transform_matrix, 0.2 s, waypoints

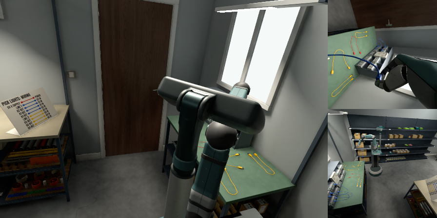R 432 -422 525, -5 -70 -71, 100 -3 -4, 3, tips 16 34 124, 15 60 126, 6 45 62. Base. Camera -323 324 918, 86 -31 -41, -30 -95 10
matrix: -0.007 0.999 -0.053 0.432 0.709 -0.032 -0.705 -0.422 -0.706 -0.042 -0.707 0.525; gripper: 0.003; thumb: 0.016 0.034 0.124; index: 0.015 0.060 0.126; middle: 0.006 0.045 0.062
base: 0.000 0.000 0.000

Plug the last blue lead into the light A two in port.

matrix: -0.008 0.999 -0.054 0.434 0.709 -0.032 -0.705 -0.422 -0.705 -0.044 -0.707 0.524; gripper: 0.000; thumb: 0.017 0.044 0.121; index: 0.017 0.049 0.123; middle: 0.006 0.045 0.063
base: 0.019 0.000 0.000
